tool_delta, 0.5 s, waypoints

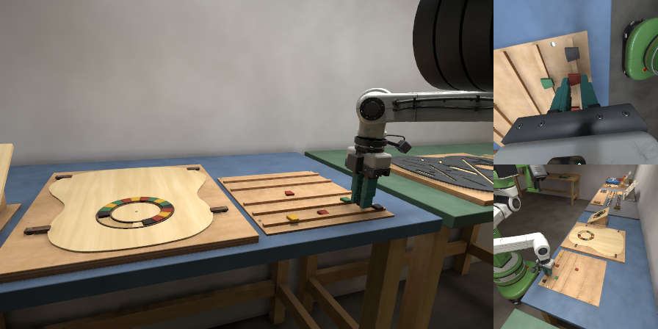R 286 269 696, 0 100 0, 36 0 -93, 22. Base. Camera 295, 1 27 96, 100 -4 0

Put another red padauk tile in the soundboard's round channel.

R344474475499496439491 B500500500
